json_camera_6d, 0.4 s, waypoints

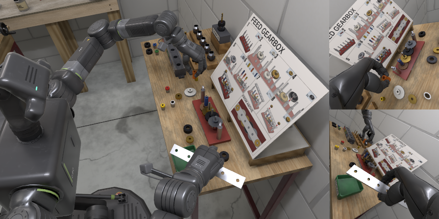R 118 159 709, 30 37 88, 47 -86 20, 26, tips 15 25 124, 24 66 126, 6 67 125, -10 43 56, -22 42 51. L 117 -146 974, 10 66 74, -94 -18 29, 8, tips 16 -35 124, 24 -57 125, 6 -59 125, -10 -42 57, -21 -41 52. Base. Camera 782, -10 -66 -74
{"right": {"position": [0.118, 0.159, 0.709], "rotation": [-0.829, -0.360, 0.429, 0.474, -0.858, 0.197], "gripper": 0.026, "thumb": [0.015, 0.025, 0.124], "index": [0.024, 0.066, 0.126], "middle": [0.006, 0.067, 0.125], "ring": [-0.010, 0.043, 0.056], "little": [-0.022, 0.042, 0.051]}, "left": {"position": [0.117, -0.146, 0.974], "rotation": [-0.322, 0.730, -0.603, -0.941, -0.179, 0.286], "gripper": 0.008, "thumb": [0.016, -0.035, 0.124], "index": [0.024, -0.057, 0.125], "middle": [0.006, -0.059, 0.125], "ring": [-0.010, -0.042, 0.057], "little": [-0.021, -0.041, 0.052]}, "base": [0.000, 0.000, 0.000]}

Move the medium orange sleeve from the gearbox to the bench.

{"right": {"position": [0.118, 0.158, 0.709], "rotation": [-0.829, -0.360, 0.429, 0.475, -0.858, 0.197], "gripper": 0.011, "thumb": [0.018, 0.050, 0.116], "index": [0.023, 0.054, 0.123], "middle": [0.006, 0.057, 0.122], "ring": [-0.010, 0.043, 0.056], "little": [-0.021, 0.042, 0.051]}, "left": {"position": [0.094, -0.193, 1.027], "rotation": [-0.299, 0.732, -0.613, -0.949, -0.162, 0.269], "gripper": 0.000, "thumb": [0.017, -0.042, 0.122], "index": [0.023, -0.053, 0.124], "middle": [0.006, -0.056, 0.123], "ring": [-0.010, -0.043, 0.057], "little": [-0.021, -0.041, 0.052]}, "base": [0.000, 0.000, 0.000]}
